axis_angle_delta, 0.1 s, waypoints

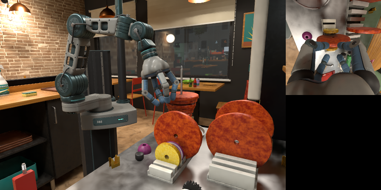R 494 197 234, 27 22 -94, 96 -14 24, 41, tips 0 -30 157, 30 0 157, 0 30 158, -30 0 158. Base. Camera 1122 -96 382, -93 31 -19, 32 95 -3

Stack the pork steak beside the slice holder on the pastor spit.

position: 0.4 0.3 -1.1; rotation: 0.90 0.22 0.38 0.5; gripper: 4.1; index: 0.0 0.0 0.0; middle: 0.0 0.1 0.0; ring: 0.0 0.0 0.0
base: 0.0 0.0 0.0
